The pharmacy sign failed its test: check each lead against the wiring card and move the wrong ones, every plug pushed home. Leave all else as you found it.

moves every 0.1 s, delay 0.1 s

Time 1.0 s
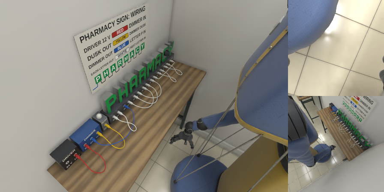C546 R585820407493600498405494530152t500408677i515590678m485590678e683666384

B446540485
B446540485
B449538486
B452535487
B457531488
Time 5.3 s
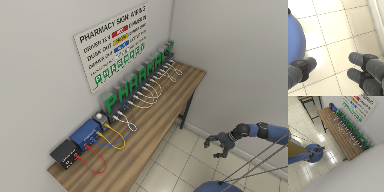C546 R613752373458591501449475583046t500459677i515527678m485527678e738647302

R498456515497511507500t500512500i500496500m500496500
R496456514497511507500t500512500
R495456514497511508500t500503499i500496499m500496499
R496456517498511508500t500510496i500490497m500490497
R496456519498511507500t500503499i500498499m500498499
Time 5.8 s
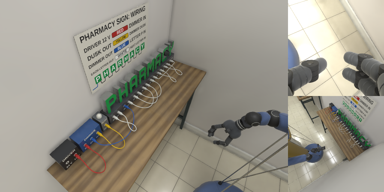C546 R612728382447585507471475592026t500473676i515521678m485521678e740644298

R495455520497512508500t500511497i500494498m500494498
R495457522497512508500t500498502i500505502m500505502
R494458523497511507500t500500501i500501501m500501501
R492459524497511507500t500496503i500505502m500505502
R490461525498512508500t500498501
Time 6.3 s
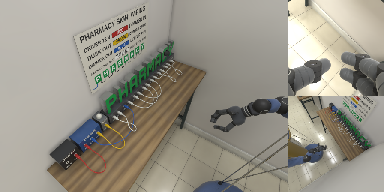C546 R609704394439578515495477597018t500478676i515519677m485519677e742645303

R489463526498512508500
R488464527498512507500e493509515
R487465529498511507500
R486467531498511507500e488513520
R485469534497512507500
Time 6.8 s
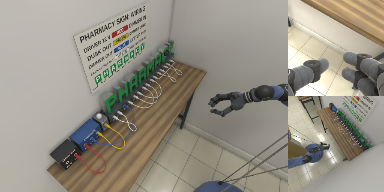C546 R603684410433570526520483597022t500476676i515521678m485521678e738650312

R484472535498512507500
R483475536498511507500
R482479535498511507500
R481482536498511507500
R481485534498511507500e467516511
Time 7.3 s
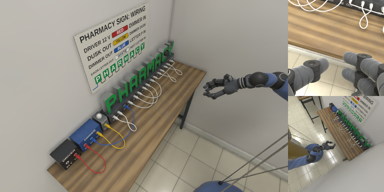C546 R594670430431563537542492591022t500476676i515521678m485521678e727659325

R481487535498511507500
R481490534499510506500
R480493534500507503500
R481494534500503501500
R482495534
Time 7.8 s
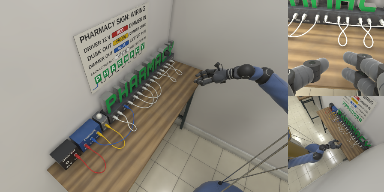C546 R583665450432557546556500583022t500476676i515521678m485521678e710666337

R483497532
R482498530
R483499529
R483500528
R482501527
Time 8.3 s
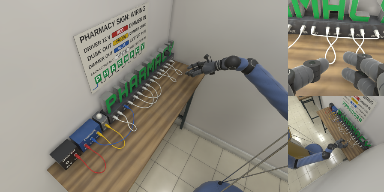C546 R573665468432557546556500583022t500476676i515521678m485521678e700669356

R483503524
R485504522
R486504520
R486503518
R487503516
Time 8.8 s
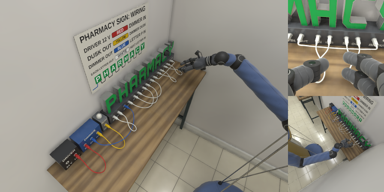C546 R564668481432557546556500583022t500476676i515521678m485521678e691669367

R489501514
R494500507
hold
hold
hold
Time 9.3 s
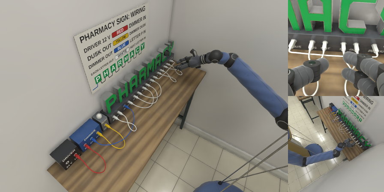C546 R560669486432557546556500583022t500476676i515521678m485521678e687669370

hold
hold
R500498498
R501497498
R501497498
hold
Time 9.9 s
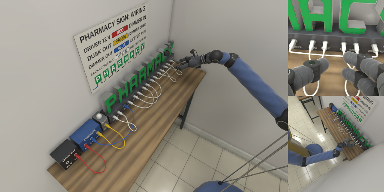C546 R560668486432557546556500583022t500476676i515521678m485521678e688669370

hold
R500502499502500502500t500504500i500496500m500496500
R500506501503500504500t500503499i500497499m500497499
R501508502504500506500t500512496i500490497m500490497
R502508503504500506500t500502499i500498499m500498499
R502511503505500507500t500509497i500493498m500493498
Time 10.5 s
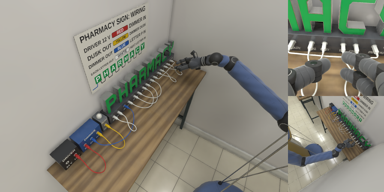C546 R560671487429551548556500583010t500483674i515515677m485515677e689670364

R500512504506500508500t500497503i500503502m500503502
R499511505506500508500t500502500i500498500m500498500
R498512505506500509500t500495503i500504502m500504502
R498513505506501509500t500497501
R498512505507501509500
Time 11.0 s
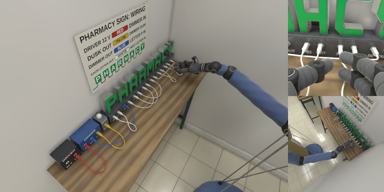C546 R559678491422535552556500583009t500483676i515515677m485515677e689671356

R497511506507500509500
R496511507506500509500
R494509507506500508500
R493507506505500507500
R492504506503500505500
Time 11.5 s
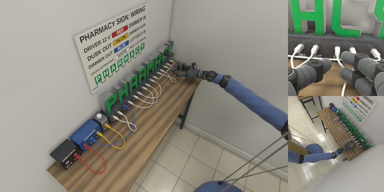C546 R557684495418516555556500583013t500481676i515517678m485517678e685671354

R492502506502500503500
R492501504
R493501503
hold
hold
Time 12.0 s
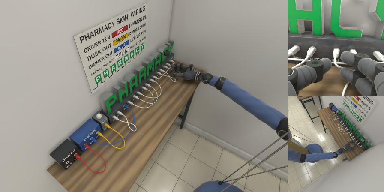C546 R553686498417512555556500583014t500481676i515517678m485518678e681671357

hold
R499498499
R497498499m500499499
R495498500
R494498500
R494497500
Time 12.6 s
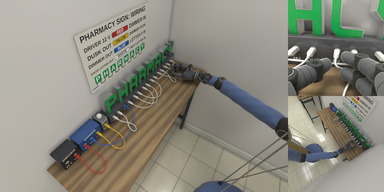C546 R552686498417512555556500583014t500481676i515517678m485517678e680671357

R495497500
R495498501
R495498502m500499501
R495498502
R495498502
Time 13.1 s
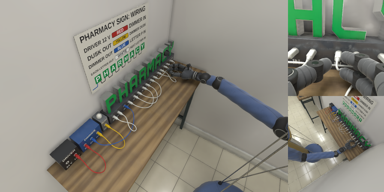C546 R549686499418512555556500583014t500481676i515517678m485517678e678671358

R495498502
R494498503
R494498503
R494497503
R494497502
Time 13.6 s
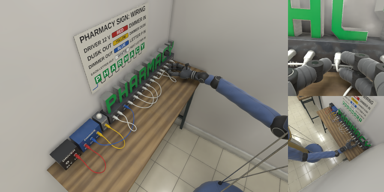C546 R547686501418512555556500583013t500481676i515517678m485517678e676671360

R494497502
R494497502
R495497502m500501500
R495497501
hold
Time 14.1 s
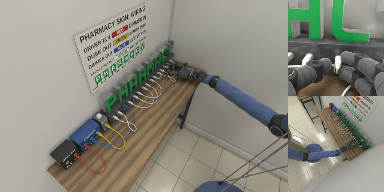C546 R544686503418512555556500583013t500481676i515517678m485516678e674671362

Rm500502501
R498497500
hold
Rt500505500i500495500m500497501
hold
Ri500494500m500496501
